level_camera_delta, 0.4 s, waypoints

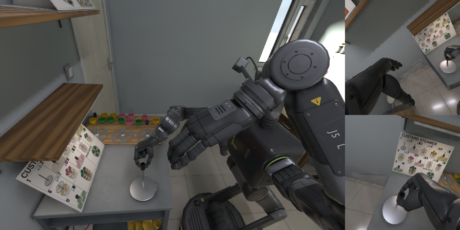R -82 590 458, -1 91 -41, -100 0 3, 7, tips 15 31 124, 15 62 125, 6 45 63, -10 42 56, -22 42 51. L 81 255 238, 0 100 0, 99 0 16, 96, tips 15 12 123, 21 -106 124, 4 -106 125, -13 -107 122, -28 -104 102. Base. Camera 783, 5 56 83, 100 -9 0

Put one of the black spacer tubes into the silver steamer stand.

R500510500500500500493t501509498i502490497m500500500r500500500l501499501 L500500499500500500500
